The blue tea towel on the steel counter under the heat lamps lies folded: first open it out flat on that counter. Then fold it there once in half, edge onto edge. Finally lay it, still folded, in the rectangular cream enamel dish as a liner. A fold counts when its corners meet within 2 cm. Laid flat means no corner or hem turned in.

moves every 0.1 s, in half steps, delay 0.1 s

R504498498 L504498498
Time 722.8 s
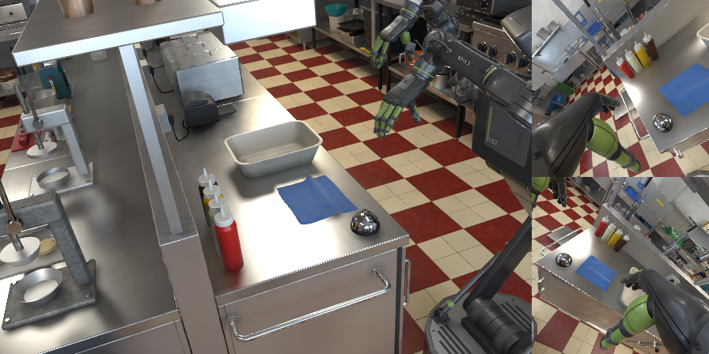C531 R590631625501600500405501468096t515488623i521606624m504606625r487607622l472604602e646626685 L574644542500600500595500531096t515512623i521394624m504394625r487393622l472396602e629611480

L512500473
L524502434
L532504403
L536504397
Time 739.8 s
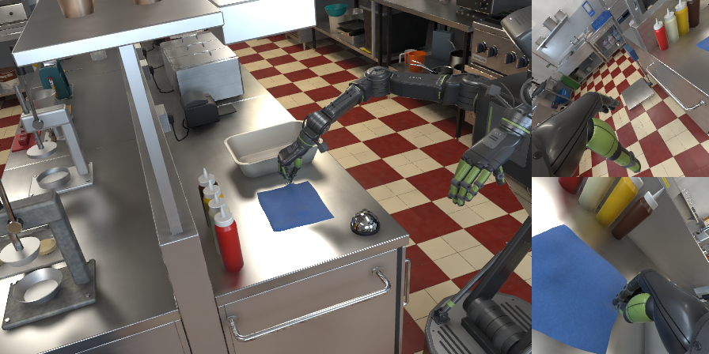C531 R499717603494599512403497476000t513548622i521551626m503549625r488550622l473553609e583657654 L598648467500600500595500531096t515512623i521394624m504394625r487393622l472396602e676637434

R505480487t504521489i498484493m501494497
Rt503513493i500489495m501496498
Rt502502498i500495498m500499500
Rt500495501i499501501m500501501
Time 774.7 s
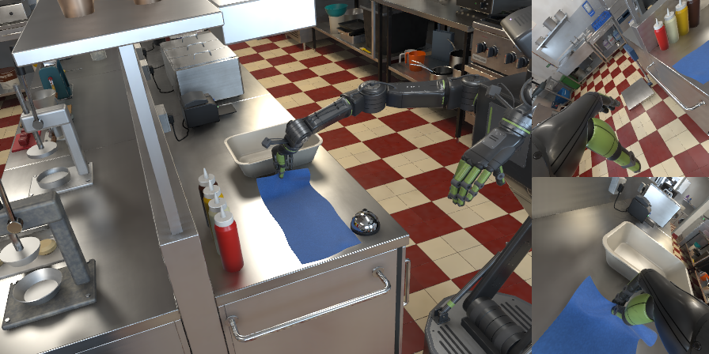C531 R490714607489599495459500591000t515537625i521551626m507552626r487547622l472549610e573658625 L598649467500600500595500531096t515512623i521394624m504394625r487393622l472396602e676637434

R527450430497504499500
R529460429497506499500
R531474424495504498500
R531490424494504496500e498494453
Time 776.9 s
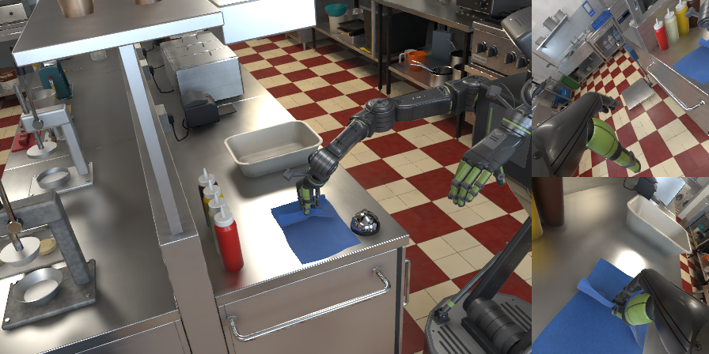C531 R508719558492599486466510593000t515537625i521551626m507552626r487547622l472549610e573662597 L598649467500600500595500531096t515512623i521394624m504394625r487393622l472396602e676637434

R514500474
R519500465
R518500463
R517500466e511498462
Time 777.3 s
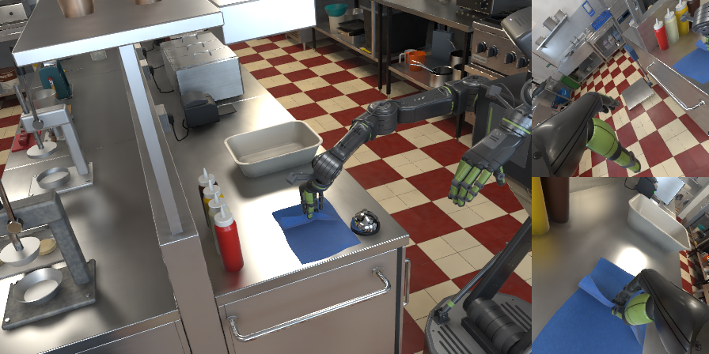C531 R511719551492599486466510593000t515537625i521551626m507552626r487547622l472549610e574662593 L598649467500600500595500531096t515512623i521394624m504394625r487393622l472396602e676637434

R516500468
R511498482
hold
hold
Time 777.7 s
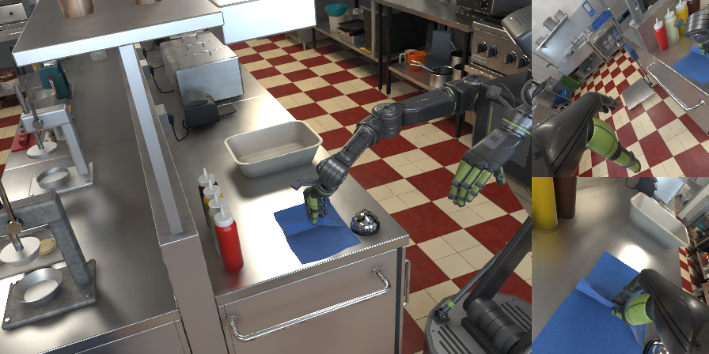C531 R513720545492599486466510593000t515537625i521551626m507552626r487547622l472549610e576662587 L598649467500600500595500531096t515512623i521394624m504394625r487393622l472396602e676636434

hold
R502498504
hold
R504500500500498500500
R506506495501494502500
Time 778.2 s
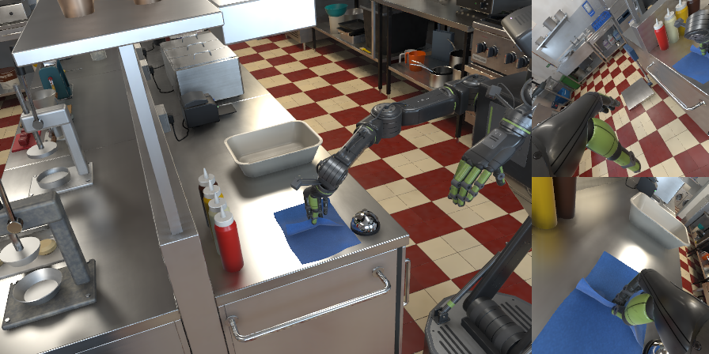C531 R513720546492599486466510593000t515537625i521551626m507552626r487547622l472549610e576662587 L598649467500600500595500531096t515512623i521394624m504394625r487393622l472396602e676636434

R507510492503492503500
R507510490505490502500
R508508488505490502500
R508510490503492503500
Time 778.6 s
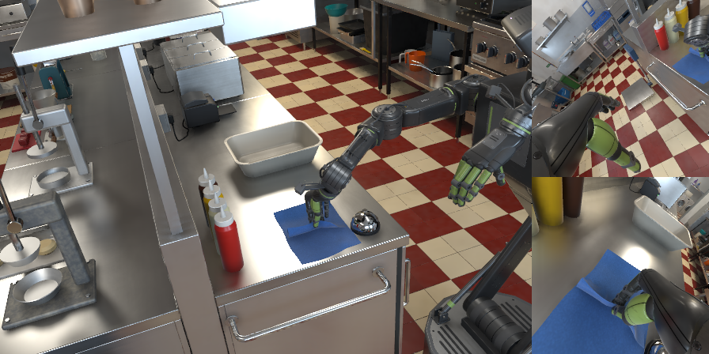C531 R514722544492599488461508592000t515537625i521551626m507552626r487547622l472549610e577663586 L598649467500600500595500531096t515512623i521394624m504394625r487393622l472396602e676636434

R507508492503492501500
hold
hold
hold
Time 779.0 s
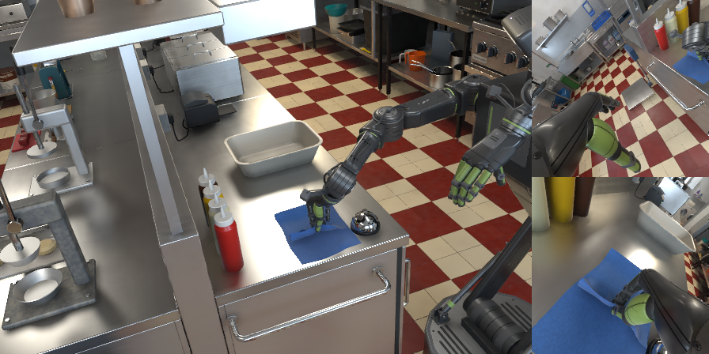C531 R515724541491599490456505590000t515537625i521551626m507552626r487547622l472549610e577664585 L598649467500600500595500531096t515512623i521394624m504394625r487393622l472396602e676636434

R505500497
R507500492
R508502490
R507502490
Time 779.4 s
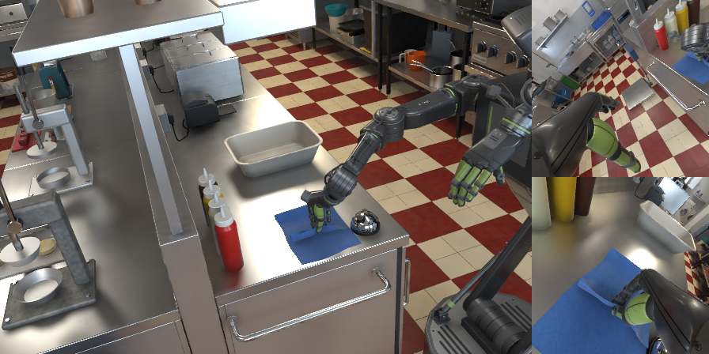C531 R516724540491599490456505590000t515537625i521551626m507552626r487547622l472549610e577665584 L598649467500600500595500531096t515512623i521394624m504394625r487393622l472396602e676636434

hold
R503498501
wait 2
Rt505540478i498478489m498489494r500503500l500502500
Rt502518491i500497498m497502498r500508500l498510501
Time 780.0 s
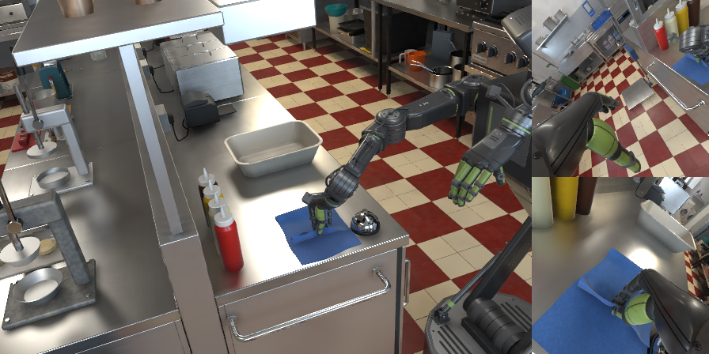C531 R516724539491599490456505590000t515537625i521551626m507552626r487547622l472549610e578665582 L598649467500600500595500531096t515512623i521394624m504394625r487393622l472396602e676636434

Rt500490499i500519501m497519500r499524501l498523501
Rt500479499i500525499m498523500r499526501l501525500
Rt500473501i499525498m498519500r501517500l502518499
Rt499484501i500512499m499510500r501510499
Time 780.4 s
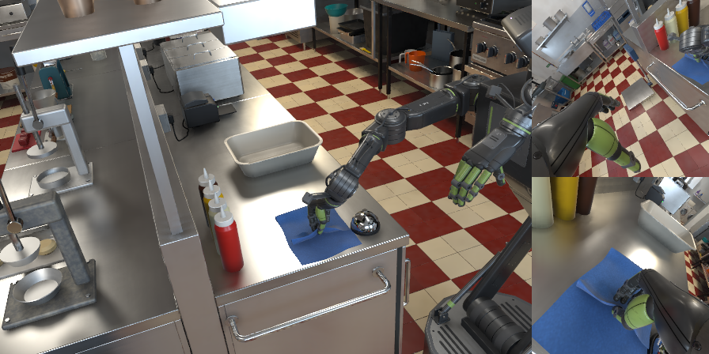C531 R516724539491599490456505590020t516531624i521565626m505568625r487568623l470570611e578665582 L598649467500600500595500531096t515512623i521394624m504394625r487393622l472396602e676636434

Rt500495500i500503500l501504499
Rt500501500m500501500
hold
hold
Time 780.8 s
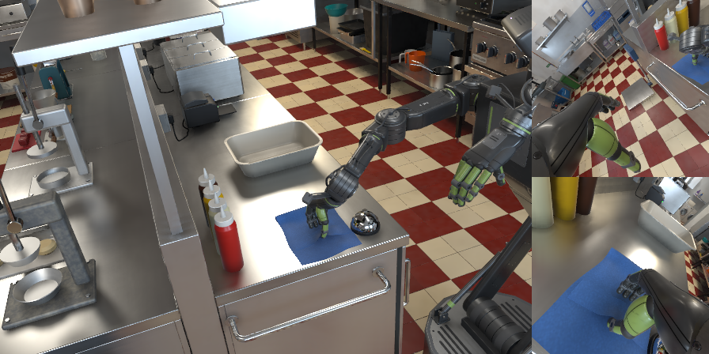C531 R516724539491599490456505590046t515516624i521577625m504577625r488578622l473579609e578665582 L598649467500600500595500531096t515512623i521394624m504394625r487393622l472396602e676636434

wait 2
R503470501t500488500i500512500m500512500r500512500l500511499
R505442497t500483500i500517500m500517500r500517500l500516498
R505430497t500485500
R504438500
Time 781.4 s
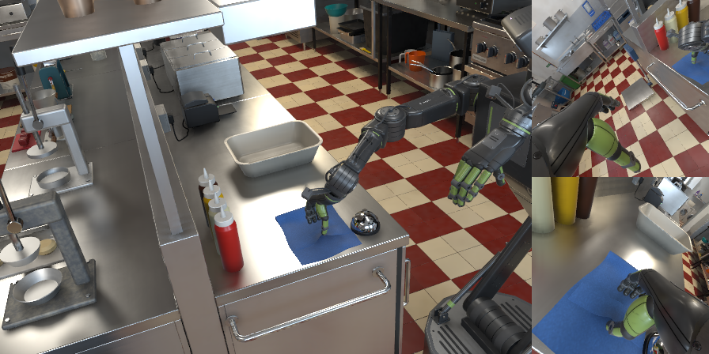C531 R517719538491599490456505590065t515507624i521587626m504587625r487588622l472590608e578662583 L598649467500600500595500531096t515512623i521394624m504394625r487393622l472396602e676636434

R503448507500492500500t500497500i500502500e495468513
R500458515500482500500e487470535
R498470525503472501500e483474550
R498480529504468500500e486484560
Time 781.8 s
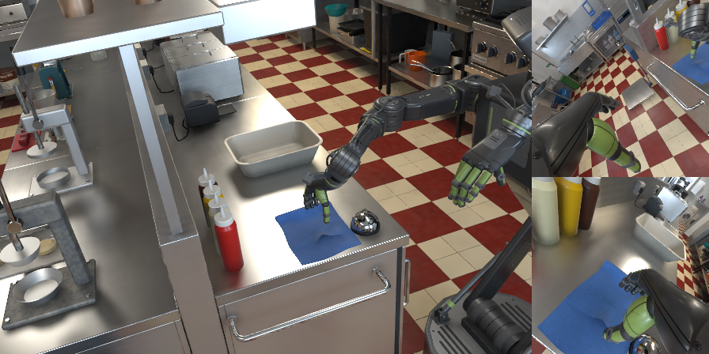C531 R517708539492599490450505587080t515499624i521594625m504594625r487595622l472595607e576655587 L599649467500600500595500531096t515512623i521394624m504394625r487393622l472396602e676636434

R500488533504464498500e485492562
R497486532502464499500e488486561
R498488534503464501500
R498486534504464500500
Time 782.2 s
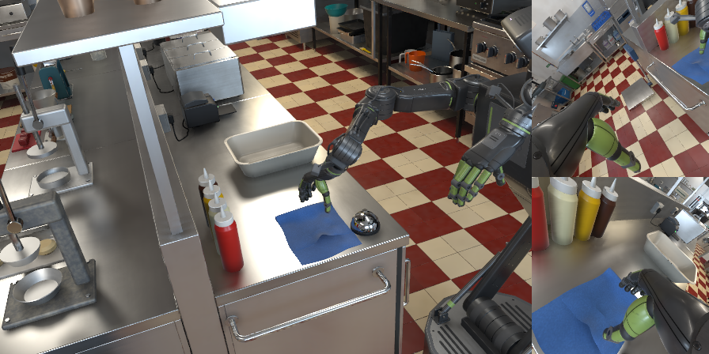C531 R516704545494599491430502571080t515499624i521594625m504594625r488595622l472595607e573652601 L598649467500600500595500531096t515512623i521394624m504394625r487393622l472396602e676637434

R498488534504464500500
R498488534502466499500
R496488535502466499500
R496486535504464500500
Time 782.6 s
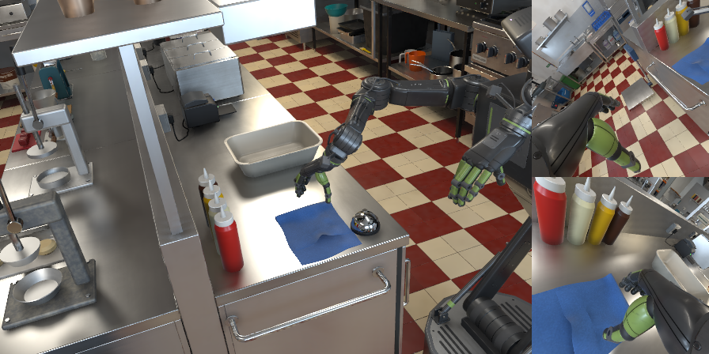C531 R516702552496600492413501550080t515499624i521594625m504594625r488595622l472595607e572650614 L598649467500600500595500531096t515512623i521394624m504394625r487393622l472396602e676637434

R498488534504464500500
R498488534503464501500
R498488534502464499500
R498488534504464498500e511492548
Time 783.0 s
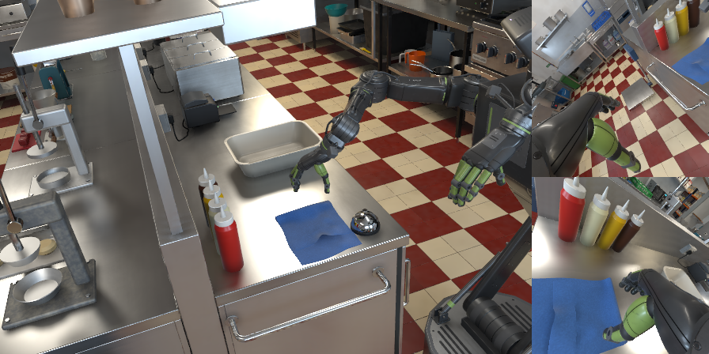C531 R515700559498600495403499525080t515499624i521594625m504594625r488595622l472595607e574649626 L598649467500600500595500531096t515512623i521394624m504394625r487393622l472396602e676637434

R497488532504466500500
R497488532503466501500
R500488533502464499500
R498488534503464501500
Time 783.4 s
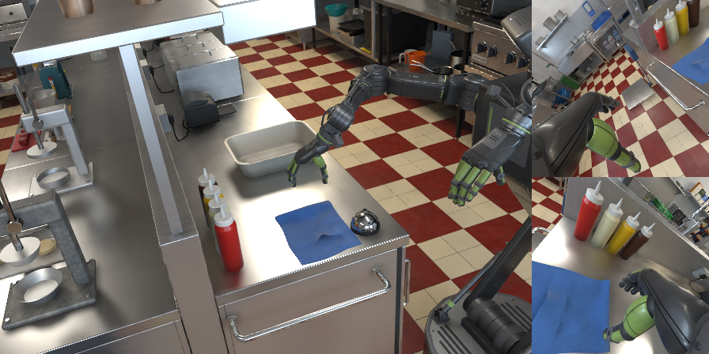C531 R514698566499600497400499498080t515499624i521594625m504594625r488595622l472595607e576648637 L598649467500600500595500531096t515512623i521394624m504394625r487393622l472396602e676637434

R498488534504464500500
R499490531504468498500
R499492518502480499500
R501496506
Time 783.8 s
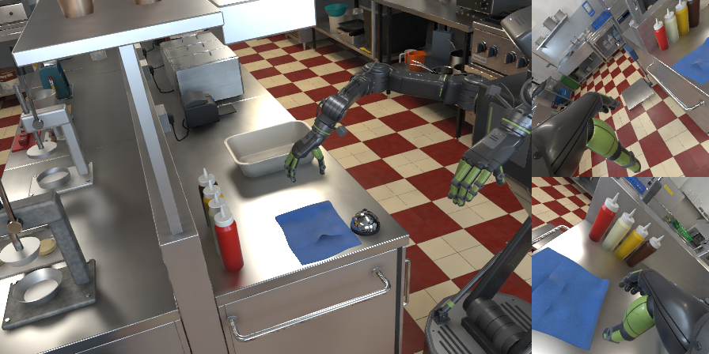C531 R513696572500600500403500475080t515499624i521594625m504594625r488595622l472595607e579649645 L598649467500600500595500531096t515512623i521394624m504394625r487393622l472396602e676637434

hold
hold
hold
hold
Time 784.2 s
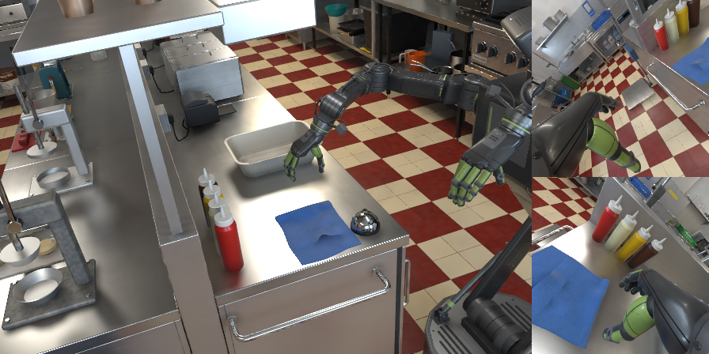C531 R513695573500600500405500469080t515499624i521594625m504594625r488595622l472595607e579650646 L598649467500600500595500531096t515512623i521394624m504394625r487393622l472396602e676637434

R490538493
R480580485e487528477
R478596481
R478586481
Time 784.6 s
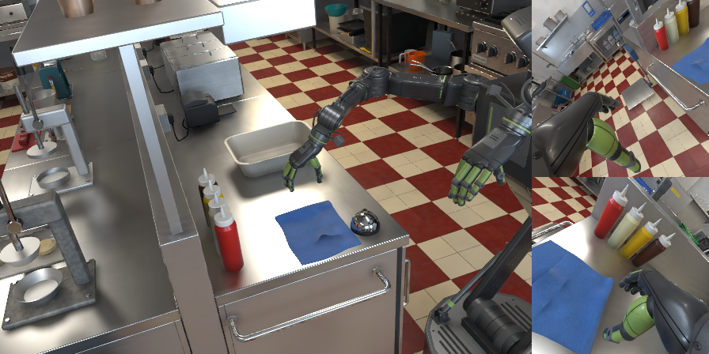C531 R510706571500600500405500469080t515499624i521594625m504594625r488595622l472595607e578653644 L598648467500600500595500531096t515512623i521394624m504394625r487393622l472396602e676637434

R486576489499500503500
R494562496
R500548500
R503538501
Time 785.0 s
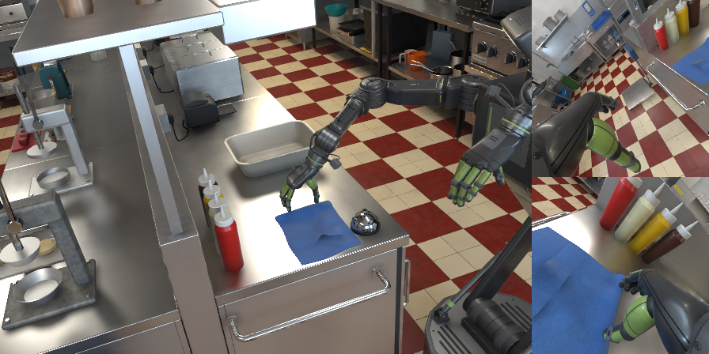C531 R507722569500600500405499469080t515499624i521594625m504594625r488595622l472595607e576660639 L598649467500600500595500531096t515512623i521394624m504394625r487393622l472396602e676637434

R503528501
R500522500
R501512502
hold
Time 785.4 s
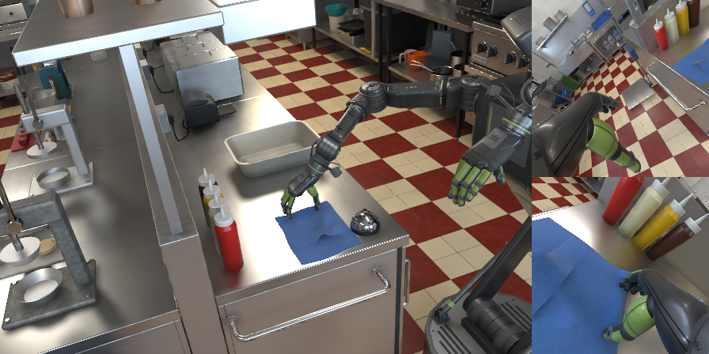C531 R507728569499600499405499469080t515499624i521594625m504594625r488595622l472595607e576664638 L598648467500600500595500531096t515512623i521394624m504394625r487393622l472396602e676637434

hold
hold
R503502483e493494481
R503502463
R504500452
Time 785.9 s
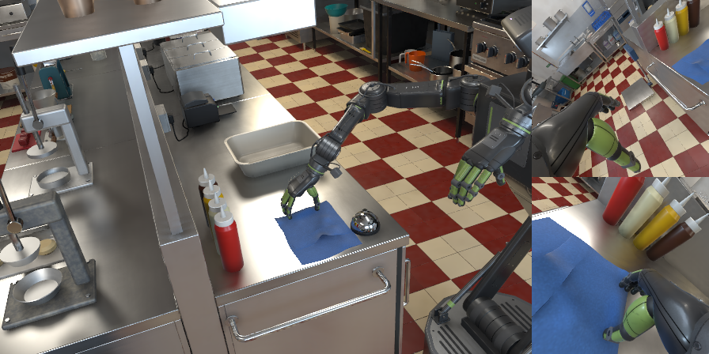C531 R507728568499600499405499469080t514499624i521594625m504594625r488595622l472595607e575664637 L598648467500600500595500531096t515512623i521394624m504394625r487393622l472396602e676637434

R504500452t501501500
R503500454
R505500454m501501500
R508500456500500500500t501501500
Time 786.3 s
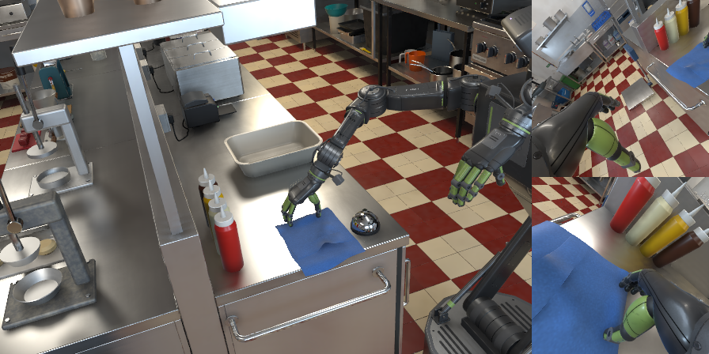C531 R507728557499600500405499469080t514499624i521594625m504594625r488595622l472595607e573664629 L598649467500600500595500531096t515512623i521394624m504394625r487393622l472396602e676637434

R513500457m501501501
R515500456
R517500455t502501501
R517502457e498498463
